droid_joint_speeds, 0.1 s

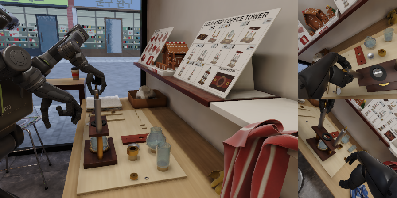R joints 139 68 -111 136 95 -61 35, 361 -181 1034, 0 1 -100, 82 57 0, 63, tips 15 8 125, 24 85 126, 6 86 126, -10 40 66, -22 39 59. L joints 143 34 -111 127 93 -91 117, 391 140 1053, -1 0 -100, -86 -52 1, 18, tips 16 -27 124, 24 -60 125, 6 -61 125, -10 -40 62, -21 -39 56. Torso joints 236. Base. Camera 642 -770 1281, 0 96 -27, 100 1 2

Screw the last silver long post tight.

[0.00, 0.01, 0.00, 0.00, 0.00, 0.00, -0.01, 0.35, 0.000, 0.000, 0.000, 0.000, 0.000, 0.000, 0.000, 0.000, 0.000, 0.000, 0.000, 0.000, 0.000, 0.000, 0.000, -0.32, 0.86, 0.28, 0.18, -0.28, 0.92, -2.29, 0.97, 0.000, 0.000, 0.000, -0.001, 0.010, -0.005, 0.000, 0.000, 0.000, 0.000, 0.000, 0.000, -0.002, -0.001, -0.012, 0.000, 0.000, 0.000, 0.00]
